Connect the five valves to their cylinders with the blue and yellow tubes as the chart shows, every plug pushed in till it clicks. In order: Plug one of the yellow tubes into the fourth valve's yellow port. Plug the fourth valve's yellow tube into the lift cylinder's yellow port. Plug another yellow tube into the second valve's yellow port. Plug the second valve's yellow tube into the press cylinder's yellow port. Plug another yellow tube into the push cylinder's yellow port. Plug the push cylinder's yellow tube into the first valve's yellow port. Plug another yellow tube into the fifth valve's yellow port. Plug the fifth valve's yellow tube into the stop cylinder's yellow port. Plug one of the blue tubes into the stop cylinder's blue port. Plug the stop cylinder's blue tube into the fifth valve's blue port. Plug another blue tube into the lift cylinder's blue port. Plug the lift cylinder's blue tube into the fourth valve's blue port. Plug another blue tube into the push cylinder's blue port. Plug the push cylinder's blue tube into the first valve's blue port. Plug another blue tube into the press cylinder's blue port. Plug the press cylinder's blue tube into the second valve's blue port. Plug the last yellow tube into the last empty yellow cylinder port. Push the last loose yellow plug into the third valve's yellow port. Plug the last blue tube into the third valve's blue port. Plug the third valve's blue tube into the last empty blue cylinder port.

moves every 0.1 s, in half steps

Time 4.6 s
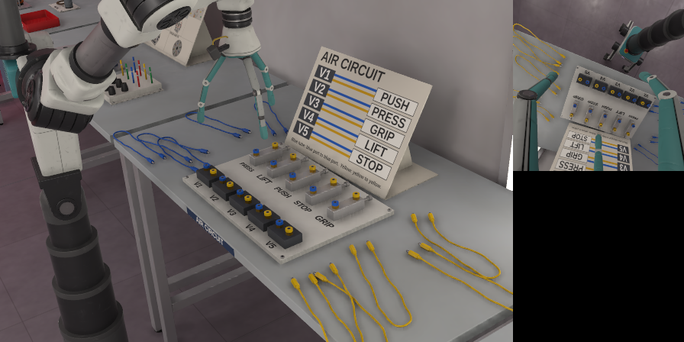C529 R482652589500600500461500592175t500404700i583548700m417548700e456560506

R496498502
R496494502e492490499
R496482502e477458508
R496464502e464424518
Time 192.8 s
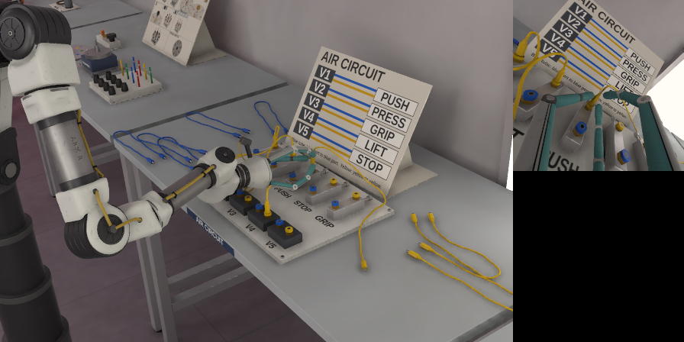C529 R518709643582515555557490418022t500483699i515509699m485509699e407678529

R455432471m499500500
R462412476e519462438
R474408483e543454440
R479414490e546456449
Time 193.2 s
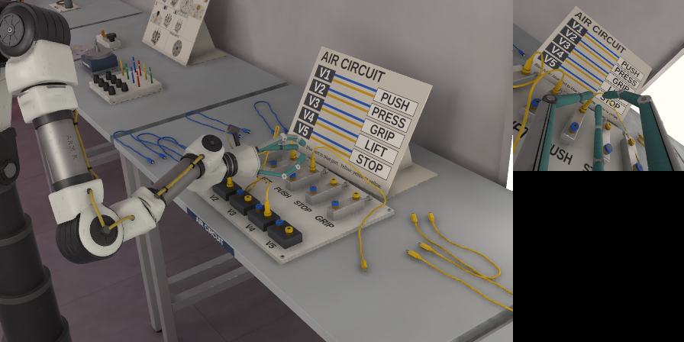C529 R512697638582515555557490418023t500482700i515509699m484509699e408673519

R483430492e538462462
R487444494e533470471
R490460497e526476481
Re517486488
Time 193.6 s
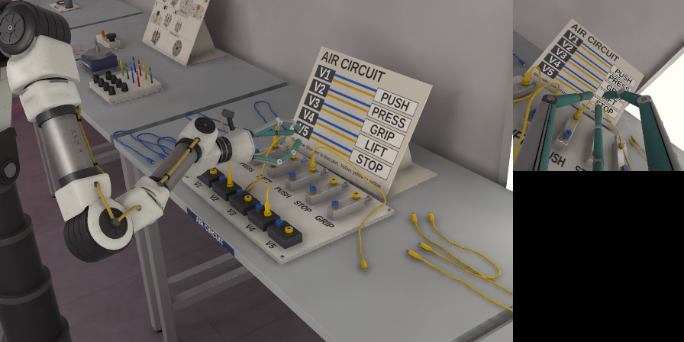C529 R510687637582515555557490418023t500482700i515509699m484509699e414667514

hold
hold
hold
B499500496
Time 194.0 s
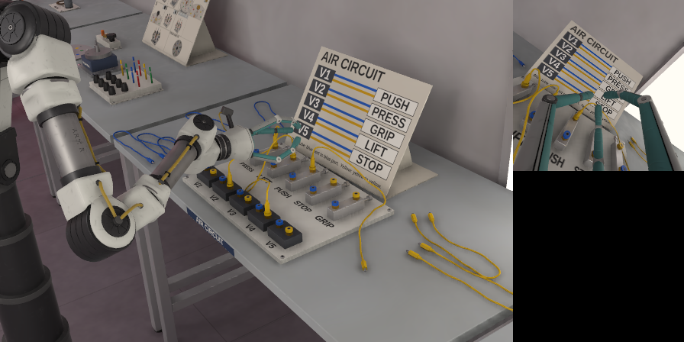C529 R510686637582515555557490418023t500482700i515509699m484509699e415667513

R498498500 B498499485
B495498470
B492496454
B490495442
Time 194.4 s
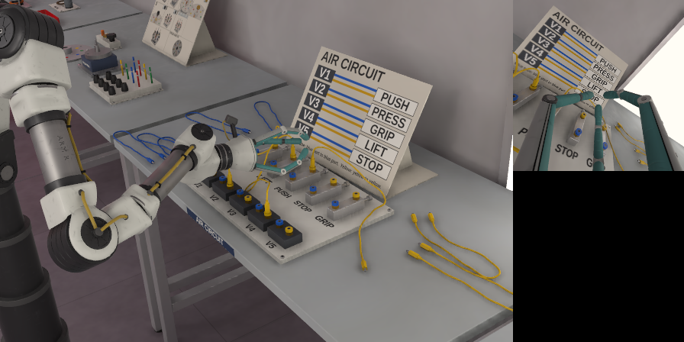C529 R514686616587515546548490413023t500482700i515509699m484509699e409667505

B489495434
B488495430
B488495429
B489495434
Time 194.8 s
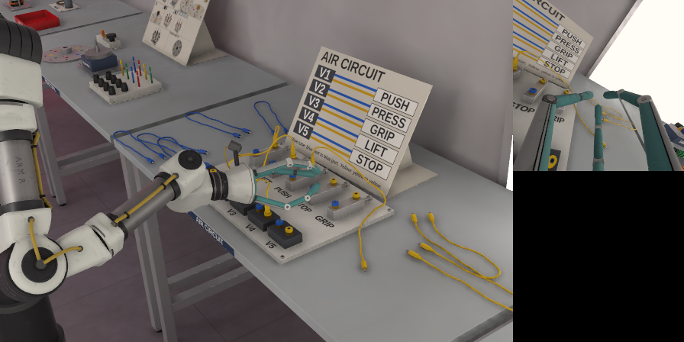C529 R517686574595515528529490405023t500482700i515509699m484509699e391667487

B491496443
B493497455
B495498470
B497499486
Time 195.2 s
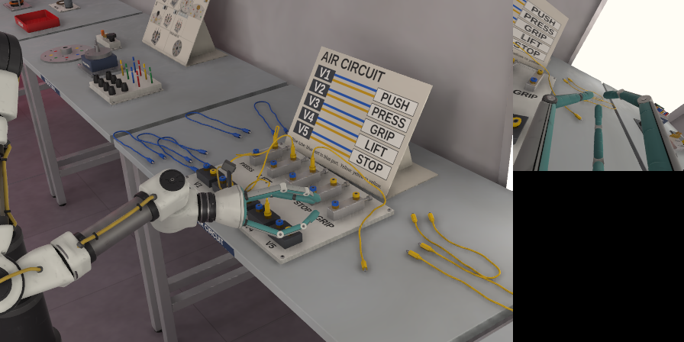C529 R514686550597515517518490402023t500482700i515509699m484509699e376667478

hold
hold
hold
hold
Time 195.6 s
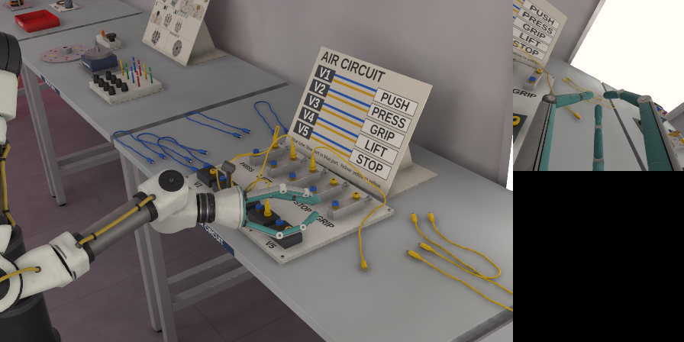C529 R514686550598515516518490402023t500482700i515509699m484509699e376667477

hold
R500498500502494498500
R504498500506488499500e518470468
R508498499510480499500e532450447
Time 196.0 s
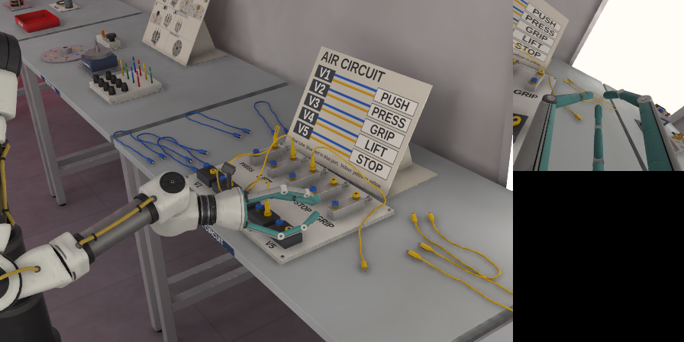C529 R514686551597514520521492403023t500482700i515509699m484509699e376665476

R512496497514472500500e543436436
R519498496516466500500e550426433
R522498498518460502500e555422438
R526498499515456506500e562420445
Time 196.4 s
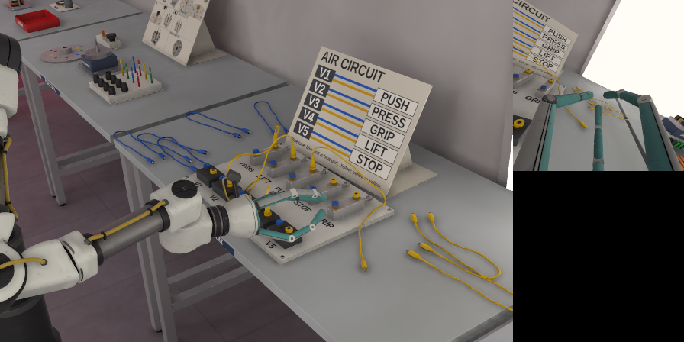C529 R517685551591511539540500408023t500482700i515509699m484509699e383655466

R528498501515454510500e565424455
R530498501511454513500
R532498502508454517500
R532498502504454519500
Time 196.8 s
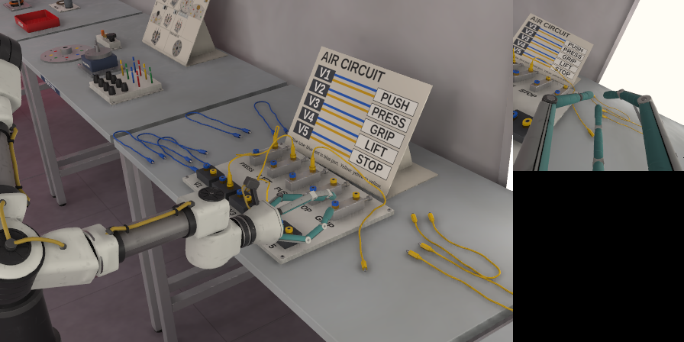C529 R522686553577514562561510422023t500482700i515509699m484509699e395642459

R534496502500454520500e581442493
R534494502496456522500e582448503
R536494504489458523500e585454511
R534498504483460522500e588456520
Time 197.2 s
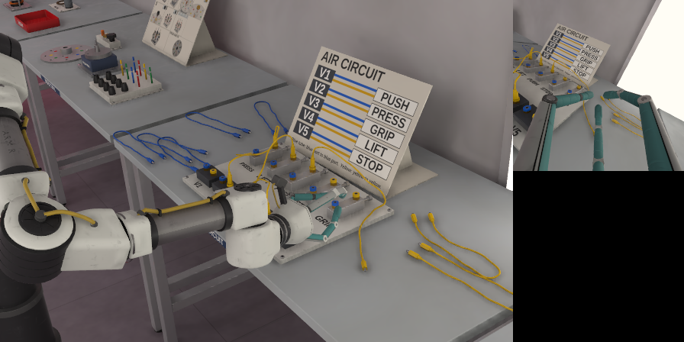C529 R526686554557524579577517439023t500482700i515509699m484509699e408633458

R534498506479460522500e596452527
R532498506476462519500e601446533
R532496506474462519500e604444542
R530498505470464517500
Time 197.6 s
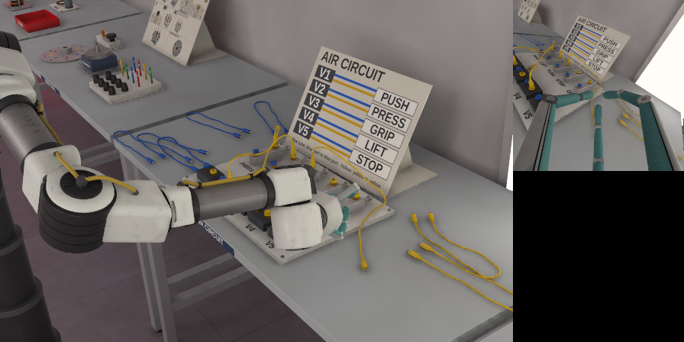C529 R531688556535540585587519455023t500482700i515509699m484509699e423624463

R530496503468466515500
R526498503464468514500
R524498505462470512500
R523500507461472510500
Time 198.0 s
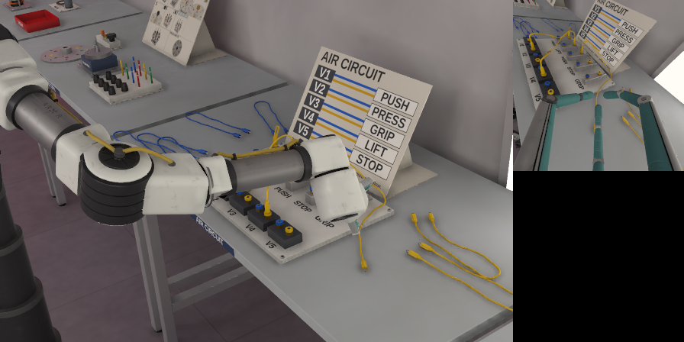C529 R534690556516558580593519468023t500482700i515509699m484509699e436619471

R521500508461472508500
R521502512459474506500
R519502512457474505500
R517502514455476503500
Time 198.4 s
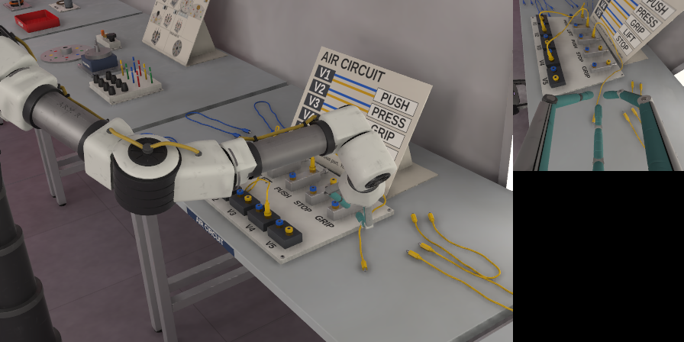C529 R537692557502575567596517479023t500482700i515509699m484509699e445623483

R515502514456478501500
R513504513454480499500
R511506513454480499500
R509508513454482497500
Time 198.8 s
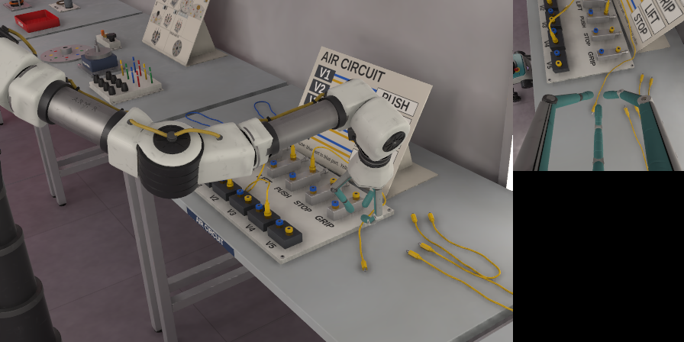C529 R539695557494589546598513487023t500482700i515509699m484509699e453624496

R507510513452482495500
R505510513452484495500
R505510511453486493500
R503512512455488493500
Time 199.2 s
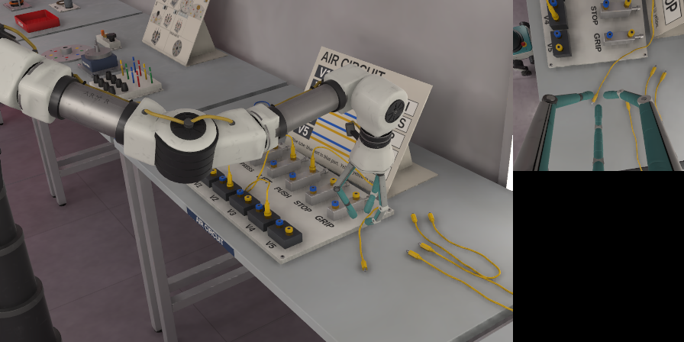C529 R541698558494598521599508493023t500482700i515509699m484509699e458624507

R501512512457488491500
R499512510461490492500
R499510508465492492500
R499510508469494493500
